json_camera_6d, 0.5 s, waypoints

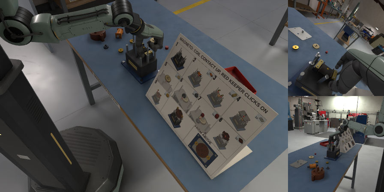R 21 -196 965, 2 64 77, 82 -45 36, 31, tips 19 22 148, 20 91 150, 8 52 89, -14 48 80. Base. Camera 738, -2 -64 -77
{"arm": {"position": [0.021, -0.196, 0.965], "rotation": [-0.578, -0.623, 0.528, 0.816, -0.454, 0.357], "gripper": 0.031, "thumb": [0.019, 0.022, 0.148], "index": [0.020, 0.091, 0.150], "middle": [0.008, 0.052, 0.089], "ring": [-0.014, 0.048, 0.080]}, "base": [0.000, 0.000, 0.000]}

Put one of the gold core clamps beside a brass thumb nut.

{"arm": {"position": [0.021, -0.197, 0.965], "rotation": [-0.577, -0.623, 0.528, 0.816, -0.454, 0.357], "gripper": 0.022, "thumb": [0.019, 0.028, 0.148], "index": [0.020, 0.084, 0.150], "middle": [0.008, 0.053, 0.089], "ring": [-0.014, 0.048, 0.080]}, "base": [0.000, 0.000, 0.000]}
